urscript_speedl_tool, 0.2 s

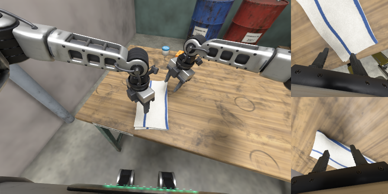R 130 392 391, -21 98 5, 58 17 -80, 59. L -18 384 262, 2 100 1, 60 -1 -80, 60. Base. Head 3 52. Camera 466, 0 78 62, 100 0 0

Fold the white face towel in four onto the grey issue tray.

speedl(in_tool([-0.028, 0.017, 0.008, -0.02, 0.01, 0.43]), a=5) # right
rq_move(109) # right
speedl(in_tool([0.011, -0.025, 0.001, -0.08, 0.14, 0.43]), a=5) # left
rq_move(115) # left
set_base([0.000, 0.000, 0.00])
set_head([0.00, 0.00])
